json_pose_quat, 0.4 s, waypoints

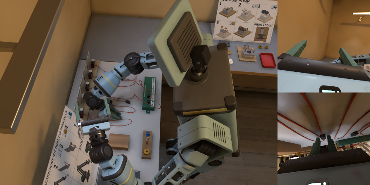R 427 -91 21, -71 0 -70, 1 -100 0, 24. L 503 145 468, 31 -89 34, -94 -35 -6, 110. Base. Camera 291 833 1462, 2 -61 -79, -100 -7 3
{"right": {"position": [0.427, -0.091, 0.021], "rotation": [0.001, -0.923, -0.003, 0.385], "gripper": 0.024}, "left": {"position": [0.503, 0.145, 0.468], "rotation": [0.453, 0.456, -0.348, 0.683], "gripper": 0.110}, "base": [0.000, 0.000, 0.000]}

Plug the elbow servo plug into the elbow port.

{"right": {"position": [0.427, -0.091, 0.020], "rotation": [0.000, -0.923, -0.003, 0.385], "gripper": 0.000}}
